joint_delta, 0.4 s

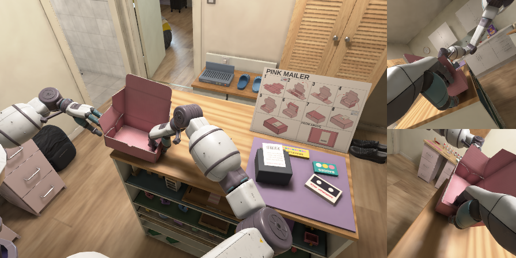R joints 79 28 -54 99 80 -76 -33, 673 46 914, 0 3 -100, 0 100 3, 5, tips 21 58 151, 30 82 153, 6 85 153. L joints 49 59 -18 96 131 -74 -74, 632 313 981, 7 -58 -81, -7 81 -58, 41, tips 22 -26 153, 30 -90 154, 6 -86 154. Torso joints 450. Base. Camera 126 -342 1649, 67 29 -68, 38 -93 -3

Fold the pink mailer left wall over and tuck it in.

R498498494494495500498496t504520491i500488497m500496499 L547495441537404523567503t500500500i500500500m500492502 T499 B500500500
